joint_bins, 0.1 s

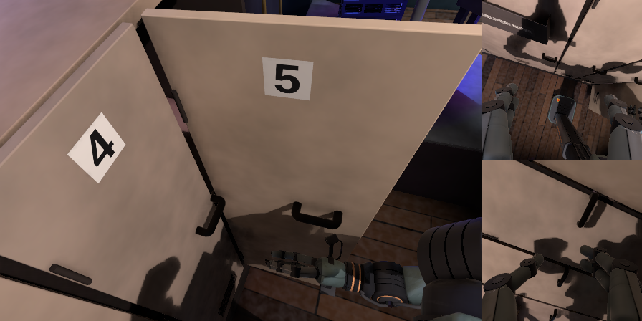R joints -63 16 134 -162 -21 -35, 322 -239 1153, 99 14 0, 6 -42 -91, 55, tips 0 -36 146, 12 36 147, -12 36 146. L joints 51 112 136 -52 92 -33, 298 330 1477, 39 -7 -92, 21 -96 16, 126, tips 0 75 145, 12 -74 147, -12 -74 147. Torso joints 904. Camera 257 -73 1830, 29 -49 -82, -93 -34 -12

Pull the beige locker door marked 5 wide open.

done
